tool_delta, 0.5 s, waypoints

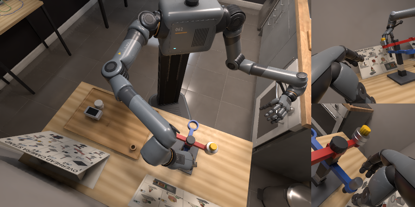R 108 709 137, 1 100 0, 99 -1 -11, 50, tips 16 13 124, 27 80 125, 6 80 124, -13 40 66. L 588 768 401, -70 67 -26, 30 60 74, 96, tips 17 13 122, 29 -106 123, 6 -107 125, -18 -107 121. Base. Camera 976, 1 86 51, 100 -1 0

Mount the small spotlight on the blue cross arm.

R525392486501500489522t500488500i501513500m500513500r500500499 L500500500 B500500500
